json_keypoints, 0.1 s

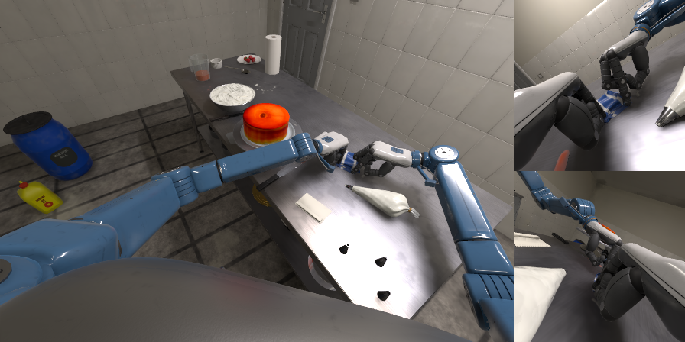R 788 -251 16, 1 55 -83, 28 80 53, 0, tips 30 62 114, 25 67 176, 9 62 105, -14 57 94, -32 55 85. L 826 -181 20, 27 -35 -90, -72 54 -43, 0, tips 30 -62 114, 25 -67 177, 8 -62 105, -14 -57 94, -31 -55 84. Camera 135 16 654, 65 16 -75, 23 -97 0
{"right": {"points": [786.6, -317.0, 115.7, 785.3, -258.6, 10.4, 790.9, -242.6, 21.1], "thumb": [30.2, 62.2, 114.1], "index": [24.6, 66.8, 176.4], "middle": [8.6, 62.1, 105.5], "ring": [-14.0, 57.2, 94.1], "little": [-31.7, 55.5, 85.0]}, "left": {"points": [793.1, -139.2, 127.7, 818.5, -175.9, 15.8, 832.9, -186.8, 24.5], "thumb": [29.8, -62.5, 114.1], "index": [24.5, -67.3, 176.6], "middle": [8.3, -61.6, 105.2], "ring": [-14.3, -57.1, 93.7], "little": [-31.4, -55.4, 84.4]}}

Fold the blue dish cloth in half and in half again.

{"right": {"points": [786.5, -316.7, 112.9, 785.2, -258.5, 7.5, 790.8, -242.5, 18.2], "thumb": [30.2, 62.3, 113.8], "index": [24.6, 67.7, 176.4], "middle": [8.6, 61.8, 105.5], "ring": [-14.1, 56.8, 94.0], "little": [-31.7, 55.5, 84.9]}, "left": {"points": [794.8, -133.8, 125.4, 820.3, -169.9, 13.4, 834.7, -180.8, 22.0], "thumb": [29.9, -62.8, 114.2], "index": [23.6, -71.9, 178.4], "middle": [8.3, -61.7, 105.2], "ring": [-14.3, -57.1, 94.1], "little": [-31.3, -54.9, 84.6]}}
